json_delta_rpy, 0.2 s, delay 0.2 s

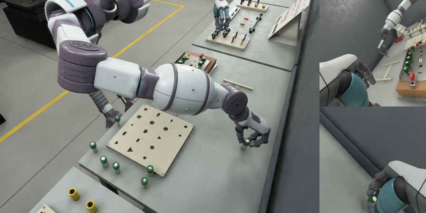R 925 -118 900, 0 0 -100, 91 41 0, 14, tips 21 41 153, 34 74 155, 9 77 154. L 522 484 1029, 29 -29 -91, -64 65 -41, 50, tips 21 -23 154, 30 -93 154, 6 -93 154. Base. Camera 925 -699 1567, -41 57 -71, 82 58 0

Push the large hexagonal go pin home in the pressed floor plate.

{"right": {"position": {"x": -0.1, "y": 0.1, "z": 10.2}, "grip": 0.00, "index": {"index_x": 0.5, "index_y": -1.1, "index_z": -1.0}}}
